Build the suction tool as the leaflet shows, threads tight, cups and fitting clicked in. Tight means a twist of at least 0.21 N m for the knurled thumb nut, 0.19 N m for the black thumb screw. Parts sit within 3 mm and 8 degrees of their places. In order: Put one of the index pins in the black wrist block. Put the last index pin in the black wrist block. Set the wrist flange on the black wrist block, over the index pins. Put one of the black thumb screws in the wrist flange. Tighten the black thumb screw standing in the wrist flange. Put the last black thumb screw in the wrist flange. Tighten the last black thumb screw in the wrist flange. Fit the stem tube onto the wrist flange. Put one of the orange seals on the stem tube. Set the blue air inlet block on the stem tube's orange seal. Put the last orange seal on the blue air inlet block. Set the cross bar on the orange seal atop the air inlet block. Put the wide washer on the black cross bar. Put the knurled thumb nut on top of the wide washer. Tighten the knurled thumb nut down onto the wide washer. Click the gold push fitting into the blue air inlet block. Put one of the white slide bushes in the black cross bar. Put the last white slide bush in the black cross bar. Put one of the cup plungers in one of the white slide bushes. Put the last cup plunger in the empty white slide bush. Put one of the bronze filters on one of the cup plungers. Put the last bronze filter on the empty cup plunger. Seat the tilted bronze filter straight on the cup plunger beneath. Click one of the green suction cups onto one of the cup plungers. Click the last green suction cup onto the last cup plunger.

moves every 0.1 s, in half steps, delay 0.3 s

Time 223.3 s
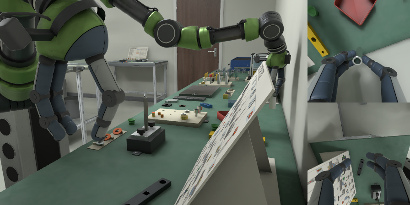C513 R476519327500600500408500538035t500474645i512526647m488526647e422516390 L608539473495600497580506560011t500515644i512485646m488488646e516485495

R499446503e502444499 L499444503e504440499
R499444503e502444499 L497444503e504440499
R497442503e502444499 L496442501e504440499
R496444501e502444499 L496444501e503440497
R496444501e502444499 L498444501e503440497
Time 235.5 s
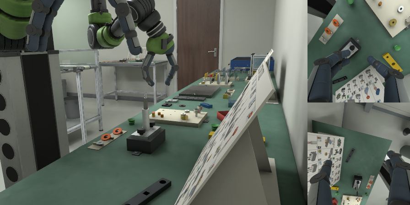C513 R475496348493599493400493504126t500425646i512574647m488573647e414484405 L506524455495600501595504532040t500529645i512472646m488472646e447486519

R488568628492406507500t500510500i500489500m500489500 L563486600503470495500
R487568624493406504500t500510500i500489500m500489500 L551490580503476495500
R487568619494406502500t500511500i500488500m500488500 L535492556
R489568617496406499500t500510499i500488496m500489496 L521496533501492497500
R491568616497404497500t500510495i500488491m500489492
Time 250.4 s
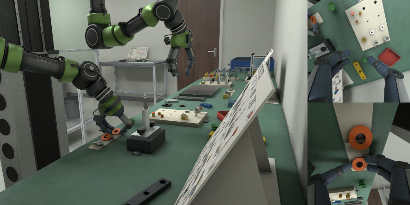C513 R465572463507594532408494538028t500477629i512520630m488524631e381483406 L526521482500600500580500560040t500529645i512472646m488472646e445486522

R498492501
R498484501t500504498
R499476503i500500499 L498498501
R501472502i500498499
R501474502t500501500
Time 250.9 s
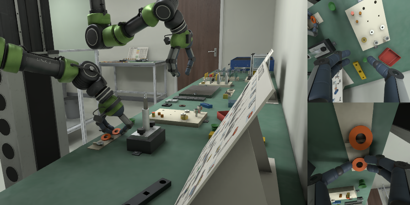C513 R465572463507594532407494537027t500478630i512520630m488524631e381483406 L526521482500600500580500560040t500529645i512472646m488472646e445486522

R499476503
R499482503
Rt500502500m500498499
hold
hold
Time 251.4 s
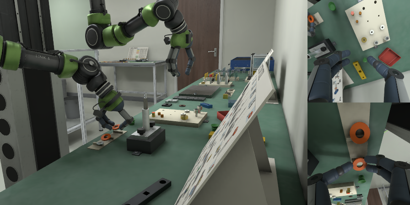C513 R465567464507594532407494537024t500479629i512520630m488522631e380482405 L526521482500600500580500560040t500529645i512472646m488472646e445486522

hold
R503472489497508503500
R511444476495520506500
R523410459491538511500
R532390448491554518500
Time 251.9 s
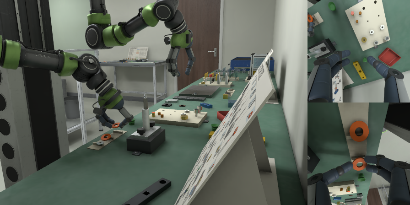C513 R465566464507594532407494537024t500479630i512520630m488522631e380482405 L526521482500600500580500560040t500529645i512472646m488472646e445486522

R540376439488570523500
R546368433489578526500t500503499i500497499m500497499
R553368429491582530500
R562374430494576529500
R579404433497560524500
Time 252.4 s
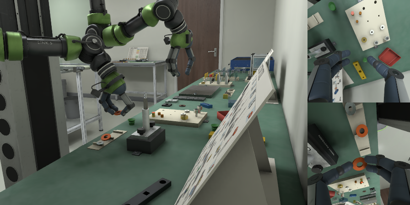C513 R470550456507596526421489560024t500479630i512520630m488522631e380483407 L526521482500600500580500560040t500529645i512472646m488472646e445486522

R591440438497540516500
R586478446499522509500
R566504458
R538512473
Rt500502499i500498499
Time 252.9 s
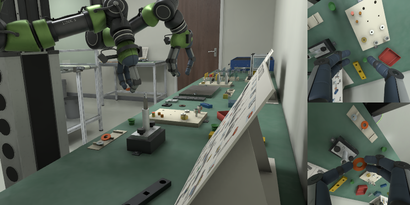C513 R484529443501598521458481589024t500480629i512519630m488522631e395486418 L526521482500600500580500560040t500529645i512472646m488472646e445486522

hold
hold
hold
R500500500
hold
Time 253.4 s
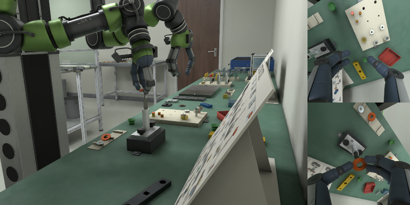C513 R492530437500598521463481591024t500480629i512519630m488522631e403486421 L526521482500600500580500560040t500529645i512472646m488472646e445486522

hold
R498502501497500503500
R496504501496500508500
R498504501
R498504501
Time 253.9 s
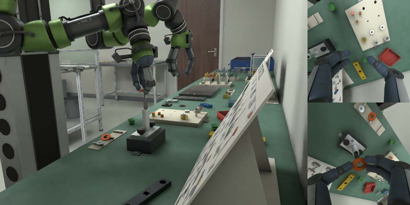C513 R492530437500598521463481591024t500480629i512519630m488522631e403486421 L526521482500600500580500560040t500529645i512472646m488472646e445486522

R500508500
R498510501
R498514501
R498516501
R498516501
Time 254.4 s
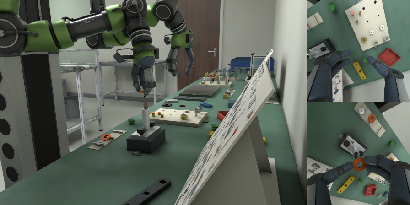C513 R492531437497598519463481591024t500480629i512519630m488522631e405486421 L526521482500600500580500560040t500529645i512472646m488472646e445486522

R498514501
R498512501
R498512501
hold
hold
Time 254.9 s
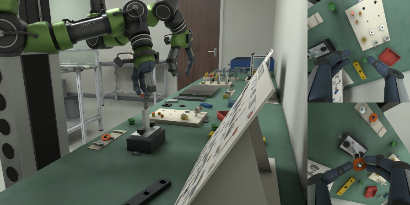C513 R492534437497598519463481591024t500480629i512519630m488522631e404486421 L526521482500600500580500560040t500529645i512472646m488472646e445486522

hold
hold
R497508499
R497518499
R497528499
R498532501
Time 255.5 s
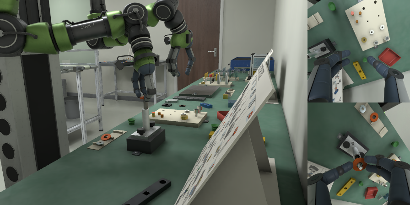C513 R493536437497598519463481591024t500480629i512519630m488522631e404486421 L526521482500600500580500560040t500529645i512472646m488472646e445486522

R498528501
R498524501t500501500m500498500
Ri500499500m500499500
R498508501t500499500i500501500m500501500
Rt500498500i500502500m500503500
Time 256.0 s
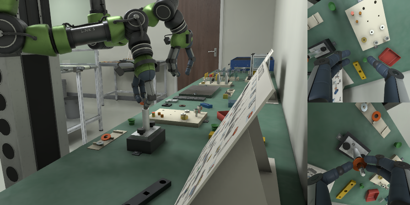C513 R492540437497598519463481591024t500480629i512519630m488522631e404486421 L526521482500600500580500560040t500529645i512472646m488472646e445486522

Rt500496500i500504500m500504500
Rt500496500i500505500
Rt500496500m500501499
hold
R498496501
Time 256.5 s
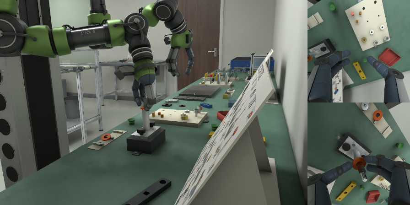C513 R493543437497598519463481591028t500477630i512521630m488524631e404486421 L526521482500600500580500560040t500529645i512472646m488472646e445486522

R499488503
R499476503
R499456503
R498440501
R498430501
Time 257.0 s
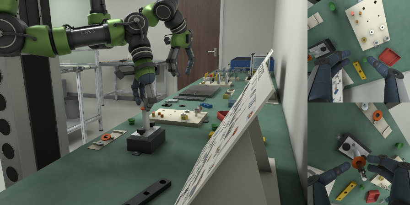C513 R493542437497598519463481591034t500473630i512525630m488525631e404486421 L526521482500600500580500560040t500529645i512472646m488472646e445486522

R497434499
R497452499
hold
hold
R498496501
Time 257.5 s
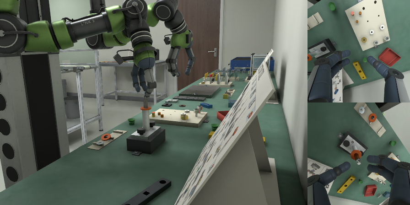C513 R493531437497598519463481591034t500473630i512525630m488525631e405486421 L526521482500600500580500560040t500529645i512472646m488472646e445486522

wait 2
R498498501 L498498501
Re504510501 Le503510497
Re505520503 Le505520496
Re507532502 Le508532493
Re509536503 Le510536493
Re509534503 Le510536493
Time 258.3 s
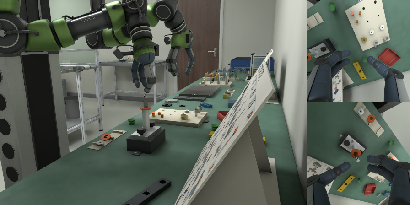C513 R493529437497598519463481591034t500473630i512525630m488525631e405486422 L526521482500600500580500560040t500529645i512472646m488472646e445486522

R498500501
R498500501
hold
hold
R479502479497496499500 L508512527500480500500
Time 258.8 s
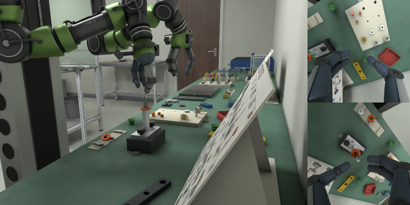C513 R493529437497598519463481591034t500473630i512525630m488525631e406493422 L526521482500600500580500560040t500529645i512472646m488472646e447493521

R457506457494492500500 L523524552500458500500
R429510428489484499500 L537538576498434501500
R408512409486480496500 L544544587497418499500m500499500
R398512396482474495500 L542544587494410494500t500496499i500502500m500502500
R393512393479472494500 L539542582489406487500t500499500i500501500m500501500
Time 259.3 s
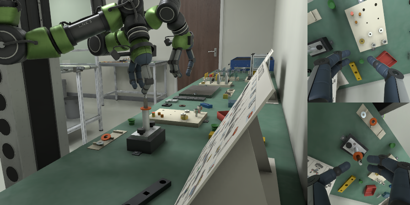C513 R489529433497598517461483590034t500473630i512525630m488525631e404493421 L528523486500600500572500570040t500529645i512472646m488472646e447493521

R396512397481474493500 L535540577485406478500t500496500i500503500m500503500
R401514406484476495500 L531538572481408473500t500501501i500500501m500501501
R414512420486482496500 L528536569478410469500i500499500
R432508438489486497500 L527534567476410470500i500499500
R456504461 L529534566474408471500t500501500
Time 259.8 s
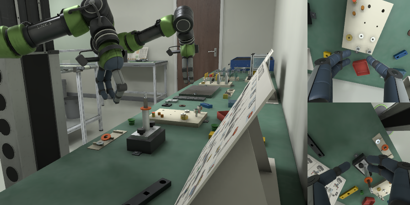C513 R470532413498600506446494584034t500473630i512525630m488525631e379490419 L537532502509599494519504598035t500526645i512474646m488473646e450493520

L530536568473408473500
L530536568472408477500
L529536566472408479500
R498500501499500498500 L529536566472406484500
R498500501 L530538568470406486500
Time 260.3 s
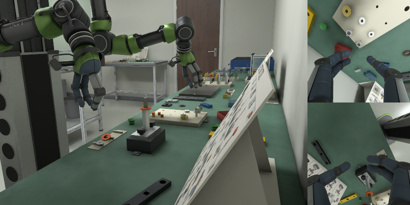C513 R460533403499600500439499580034t500473630i512525630m488525631e364485424 L543539515533594490461523589037t500528646i512473647m488473647e448493522

L531540572470406491500
L535542577468406493500
L538542580470406499500
L541540583470406503500
L542542585472406511500
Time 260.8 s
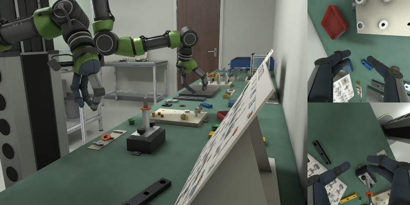C513 R459533403500600500439500580034t500473630i512525630m488525631e363485424 L549545527546589497423542549037t500528646i512473647m488473647e451493522

L542544585471408515500
L541548583474414523500
L540548580476424529500
L532540561480446538500
L523530539483470545500
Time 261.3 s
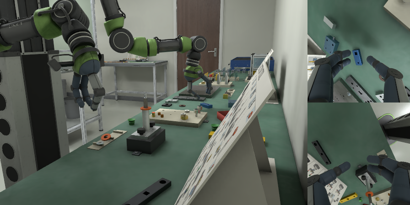C513 R460533403500600500439500580034t500473630i512525630m488525631e363485424 L559555545540591508411541478037t500528646i512473647m488473647e465491526

L514520519485488547500
L505510509490496535500
hold
hold
hold
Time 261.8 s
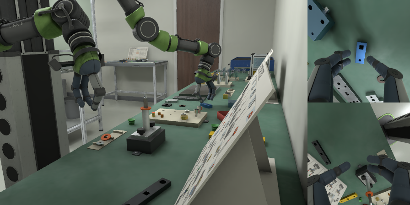C513 R460533403500600500439500580034t500473630i512525630m488525631e363485424 L564563555512599505415513449037t500528646i512473647m488473647e491479536

hold
hold
hold
hold
L499498498
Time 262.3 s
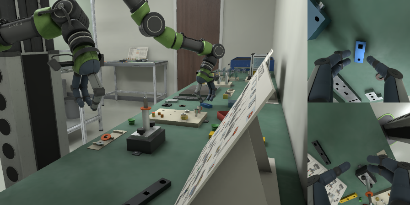C513 R459533403500600500439500580034t500473630i512525630m488525631e363485424 L564564555506600504415507448037t500528646i512473647m488473647e498474539

R497500497
hold
L497498497
hold
hold
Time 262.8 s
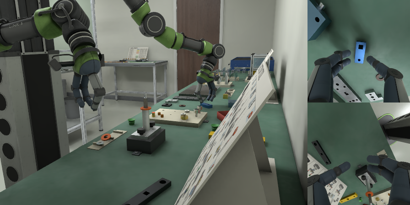C513 R460533403500600500439500580034t500473630i512525630m488525631e363485424 L564564555506600504415507449037t500528646i512473647m488473647e499474539

hold
L499510496500502500500
L498522494e517492501
L498530492e522488504
L496528495e522488504
L497520497e518490503
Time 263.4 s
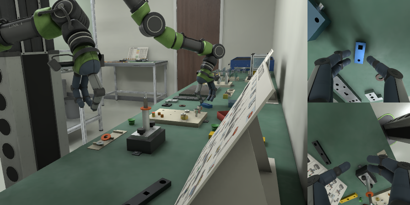C513 R460533403500600500439500580034t500473630i512525630m488525631e363485424 L564564555506600504414507449037t500528646i512473647m488473647e499474539

Le511494503
L498502501500500500500
Lt500495500i500504500m500505500
Li500505500m500506500
Lt500495500i500505500m500506500
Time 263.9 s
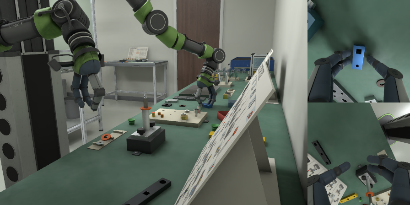C513 R460533403500600500439500580034t500473630i512525630m488525631e363485424 L564569554506600504414507449037t500528646i512473647m488473647e502472539

Lt500495500i500505500m500506500
Lt500495500i500505500m500506500
Lt500495500i500505500m500506499
Lt500500499i500505500m500501499
L497492499t500495498i500503499m500505498
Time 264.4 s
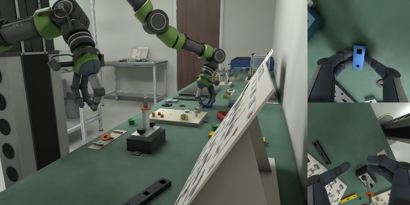C513 R460533403500600500439500580034t500473630i512525630m488525631e363485424 L564569554506600503414507449026t500522646i512478647m488479647e502472539

L497486499t500490496i500506497m500509497
L497474499t500485495i500508496m500511496
L497466499i500509497
L497470499
hold
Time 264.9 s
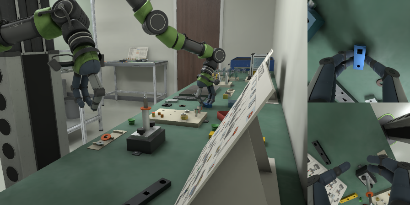C513 R460533403500600500439500580034t500473630i512525630m488525631e363485424 L564568554506600503414507449021t500520645i512481646m488482647e502472539

Lt500488496m500511496
hold
hold
L490492488504500486500t500485494i500512496m500513495
L480486477508498472500t500477490i500518493m500520492
L467478462509498462500t500475488i500519492m500521491
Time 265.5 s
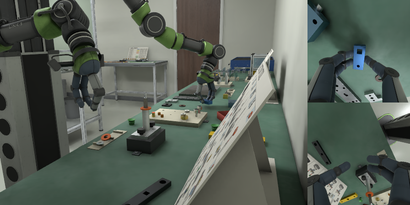C513 R459533403500600500439500580034t500473630i512525630m488525631e363485424 L564564554506600504414507449021t500520645i512481646m488482647e499475538

L453468439508494460500i500520492
L440458416503490463500
L427452395499488469500t500476489m500522491
L419448383493486477500
L415446376489484485500
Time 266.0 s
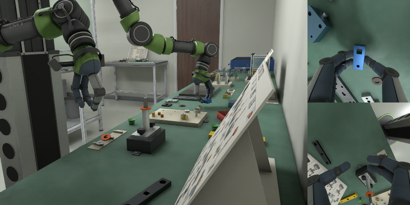C513 R460533403500600500439500580034t500473630i512525630m488525631e363485424 L561562549522597508417523449020t500519644i512481646m488482646e481485532

L413446372486482490500
L415448370484482497500
L415452370482480504500
L412452368482480510500
L410452367481480514500
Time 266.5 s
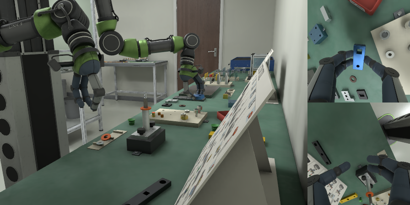C513 R460534402500600500439500580034t500473630i512525630m488525631e363485424 L546552527536593508427533440020t500519644i512482646m488482646e453493523

L412452366483478520500
L414454368485478526500
L417454369491478530500
L417450369496478533500
L416446367500478534500
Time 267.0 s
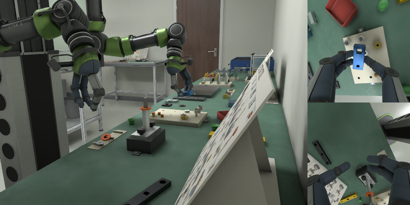C513 R459533402500600500439500580034t500473630i512525630m488525631e363485424 L529543501530595503435523427020t500519644i512482646m488482646e439493523

L414444368503478530500
L414446368503478522500
L413448370500478515500
L413450372498480507500
L414450374497482503500
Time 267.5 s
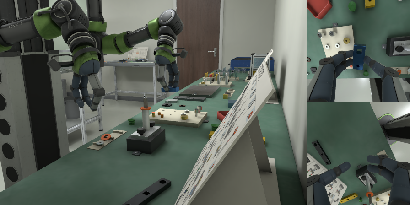C513 R459533402500600500439500580034t500473630i512525630m488525631e363485424 L514534478512599503443510418020t500519644i512482646m488482646e440493524

L415456378498484501500
L421464389498486501500
L439490412
L460516441
L480524469
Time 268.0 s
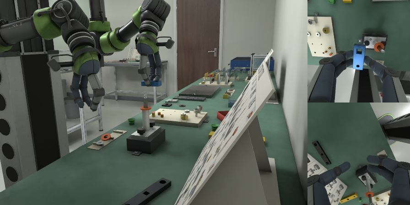C513 R459534402500600500439500580034t500473630i512525630m488525631e363485424 L497524453505600506454507411020t500519644i512482646m488482646e445493522

hold
hold
hold
hold
hold
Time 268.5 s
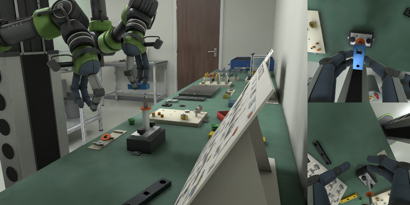C513 R459534402500600500439500580034t500473630i512525630m488525631e363485424 L488524439504600506459507409020t500519644i512482646m488482646e446493520

hold
hold
L499500504
hold
hold
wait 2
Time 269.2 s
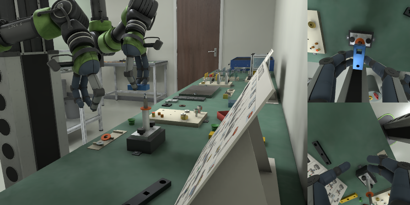C513 R459534402500600500439500580034t500473630i512525630m488525631e363485424 L488524439504600505458506409020t500519644i512482646m488482646e446493520

L500504500
L503508501
L503510501502498499500t500477490i500521491
L503510501
L501510502
L501512502500500500500
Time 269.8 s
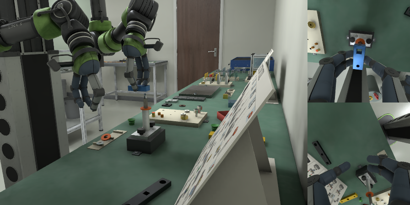C513 R459534402500600500439500580034t500473630i512525630m488525631e363485424 L488525439504600505459506409020t500519644i512482646m488482646e446493520

L499512503
L499512503
L499508503
L501506502
L501504502
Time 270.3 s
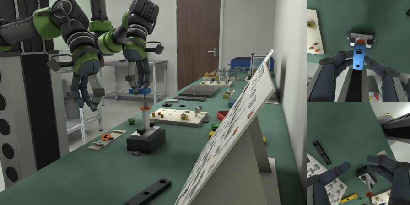C513 R459534402500600500439500580034t500473630i512525630m488525631e363485424 L488528439504600506459507409020t500519644i512482646m488482646e446493520

hold
hold
hold
L498502501499500496500
L496506499500500494500
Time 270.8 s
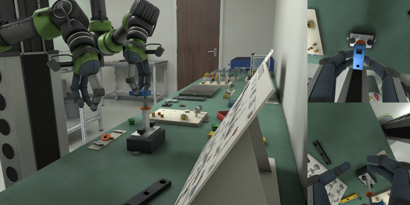C513 R459534402500600500439500580034t500473630i512525630m488525631e363485424 L489529439504600506459507409020t500519644i512482646m488482646e446493521

L496506499
L496506501
L499506503
L499508503
L497508503
L497508503
